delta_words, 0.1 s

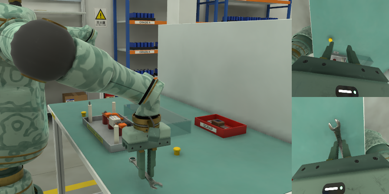R 2 344 650, 0 100 1, -91 0 -41, 13. L -272 221 1357, 0 100 0, 89 0 46, 42. Base. Camera 392, 0 22 97, 100 0 0

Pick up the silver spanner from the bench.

R up 10 tipaway 0 close 13 L right 0 B500500500
